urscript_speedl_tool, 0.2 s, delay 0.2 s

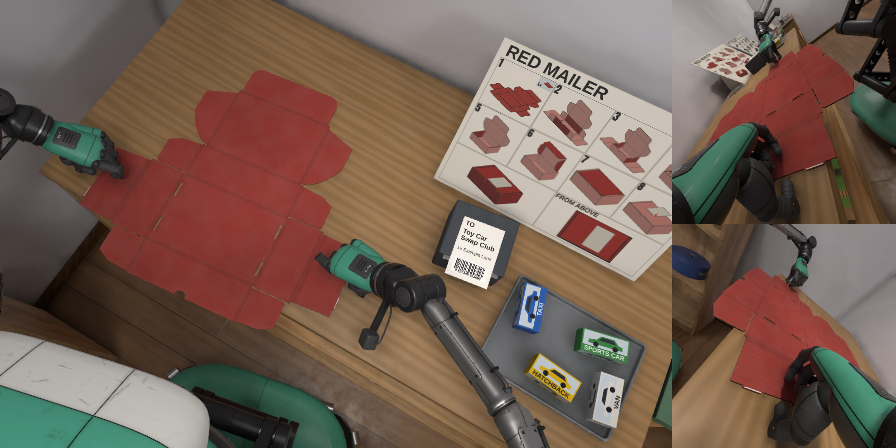R 24 962 242, -12 99 9, -80 -15 59, 20, tips 17 23 105, 17 71 107, 6 43 74, -10 40 66, -22 39 60. L -444 962 451, 14 99 -3, -97 15 21, 21, tips 16 -22 106, 17 -72 108, 6 -44 74, -10 -40 66, -22 -39 60. Base. Camera 960, 1 94 34, 100 -2 0

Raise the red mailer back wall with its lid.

speedl(in_tool([0.005, 0.047, -0.007, 0.00, 0.00, 0.00]), a=5) # right
rq_move(198) # right
set_thumb([-0.004, -0.007, 0.004]) # right
set_index([0.000, 0.000, 0.000]) # right
set_middle([0.000, 0.000, 0.000]) # right
set_ring([0.000, 0.000, 0.000]) # right
set_little([0.000, 0.000, 0.000]) # right
speedl(in_tool([0.013, -0.044, -0.004, 0.00, 0.00, 0.00]), a=5) # left
rq_move(198) # left
set_thumb([0.000, 0.000, 0.000]) # left
set_index([0.000, 0.000, 0.000]) # left
set_middle([0.000, 0.000, 0.000]) # left
set_ring([0.000, 0.000, 0.000]) # left
set_little([0.000, 0.000, 0.000]) # left
set_base([0.000, 0.000, 0.00])
